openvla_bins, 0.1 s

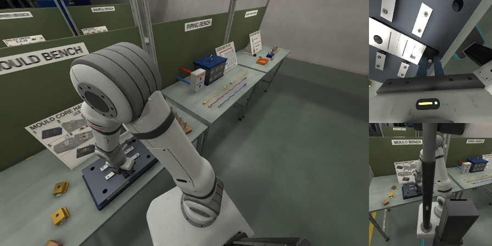R -290 249 633, -1 68 73, 98 14 -12, 16. Base. Head -29 47. Camera 714, 0 -68 -73

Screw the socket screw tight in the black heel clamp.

128 128 128 128 100 99 38 128 128 128 128 128
